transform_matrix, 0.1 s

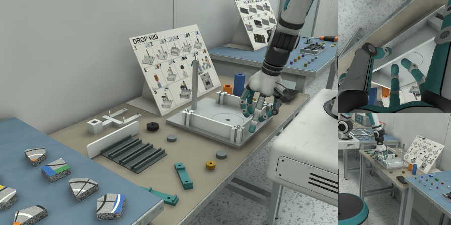R 353 -203 64, 21 0 -98, 98 1 21, 31, tips 0 -24 146, 112 -37 130, 13 19 146, -13 19 147, -112 -36 130. Base. Camera 36 642 471, 56 -71 -42, -79 -62 0
matrix: -0.010 0.978 0.209 0.353 1.000 0.011 -0.004 -0.203 -0.007 0.209 -0.978 0.064; gripper: 0.031; thumb: 0.000 -0.024 0.146; index: 0.112 -0.037 0.130; middle: 0.013 0.019 0.146; ring: -0.013 0.019 0.147; little: -0.112 -0.036 0.130
base: 0.000 0.000 0.000

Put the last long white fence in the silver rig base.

matrix: -0.010 0.978 0.209 0.354 1.000 0.011 -0.005 -0.200 -0.007 0.209 -0.978 0.090; thumb: 0.000 -0.023 0.147; index: 0.114 -0.037 0.129; middle: 0.013 0.019 0.147
